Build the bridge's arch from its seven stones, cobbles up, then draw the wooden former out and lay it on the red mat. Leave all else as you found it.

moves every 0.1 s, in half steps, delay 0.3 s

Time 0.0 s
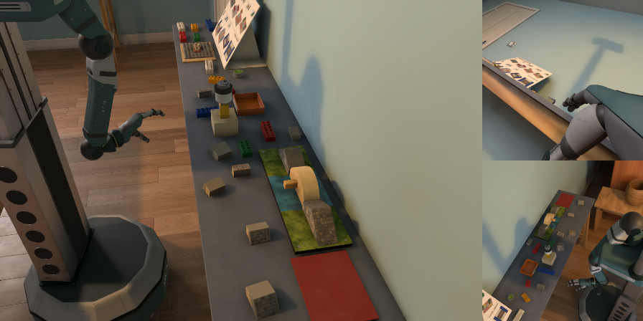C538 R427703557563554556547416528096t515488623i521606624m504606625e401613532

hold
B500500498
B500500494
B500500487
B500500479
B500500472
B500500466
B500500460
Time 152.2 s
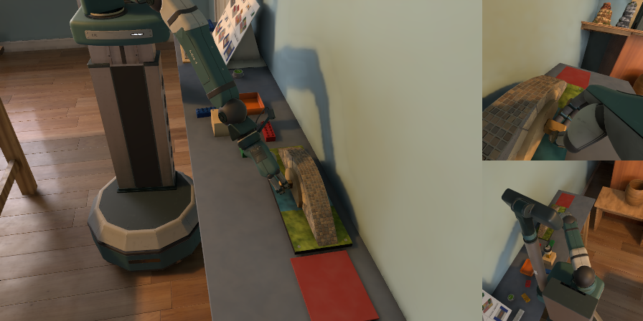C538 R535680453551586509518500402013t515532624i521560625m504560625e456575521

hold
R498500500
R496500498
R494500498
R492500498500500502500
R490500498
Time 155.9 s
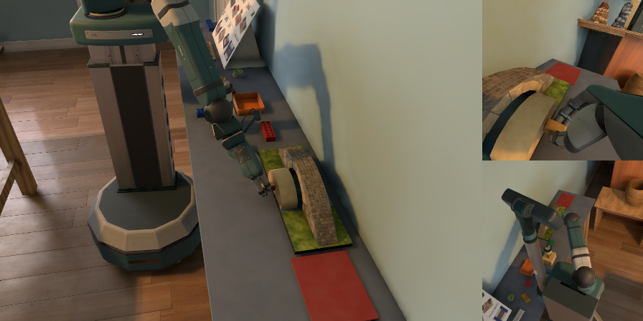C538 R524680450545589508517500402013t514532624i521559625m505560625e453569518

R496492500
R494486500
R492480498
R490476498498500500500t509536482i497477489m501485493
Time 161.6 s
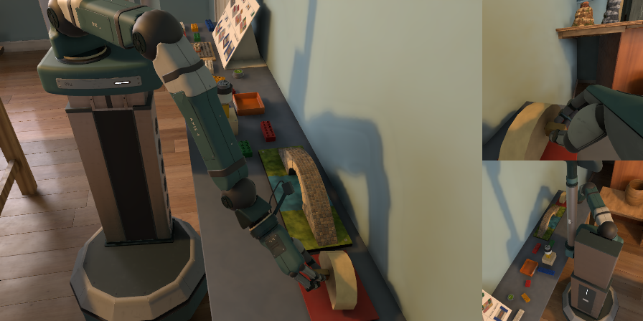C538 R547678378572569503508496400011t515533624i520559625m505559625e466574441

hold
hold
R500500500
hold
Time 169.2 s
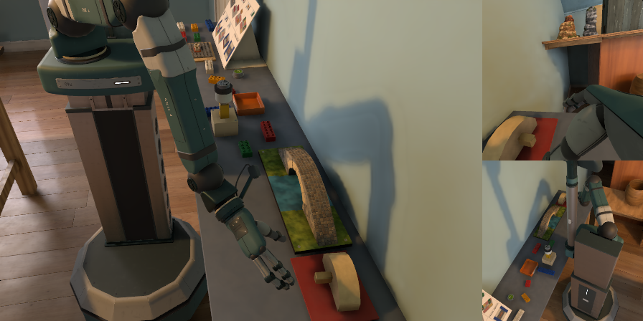C538 R527666380574567495500493400096t515488623i521606624m504606626e459556440

R468460507500502502500
R480472504
R488480504
R494490502500500500500
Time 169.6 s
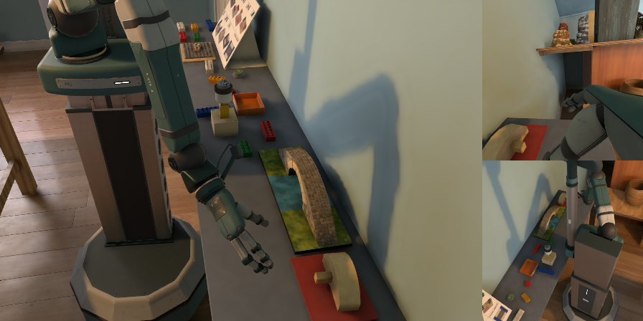C538 R517655382573567493497492400096t515488623i521606624m504606626e454544441

hold
hold
hold
hold
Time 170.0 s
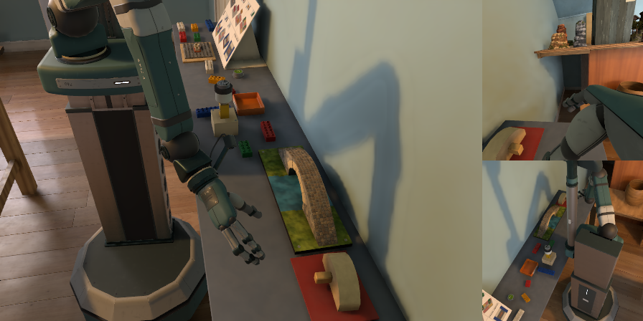C538 R514651382573568492496492400096t515488623i521606624m504606626e451539442

hold
hold
hold
hold
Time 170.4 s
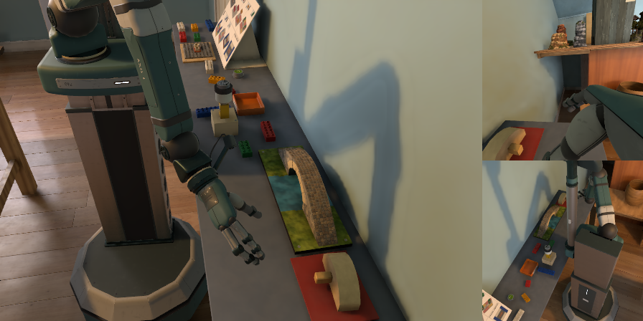C538 R514651382573568492496492400096t515488623i521606624m504606626e451539442

hold
hold
hold
hold
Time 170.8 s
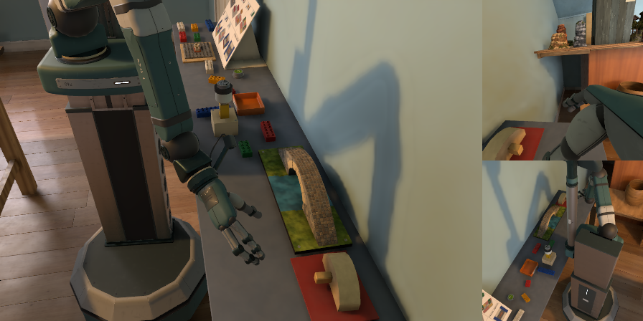C538 R514651382573568492496492400096t515488623i521606624m504606626e451539442

done
